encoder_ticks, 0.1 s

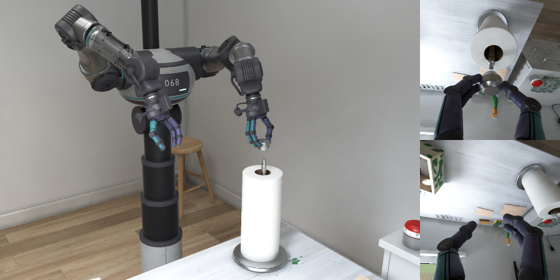R joints 139 31 24 90 -52 -36 -82, 453 -216 1106, 46 11 -88, -33 94 -6, 35, tips 0 -23 96, 8 22 96, -8 23 97. L joints 108 -10 48 34 125 67 131, 498 16 1078, 34 1 -94, -6 100 0, 24, tips 0 20 96, 8 -15 97, -8 -16 97. Torso joints 414. Camera 1269 -686 1422, -77 55 -31, 58 82 0
3627,2402,2322,3074,1455,1641,1118,35,0,-23,96,8,22,96,-8,23,97,3273,1932,2591,2435,3470,2808,3534,24,0,20,96,8,-15,97,-8,-16,97,414

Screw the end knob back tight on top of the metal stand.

3627,2402,2321,3075,1455,1641,1119,35,0,-23,96,8,23,96,-8,23,97,3237,1920,2586,2397,3463,2800,3521,9,0,2,89,8,-1,91,-8,-2,92,414
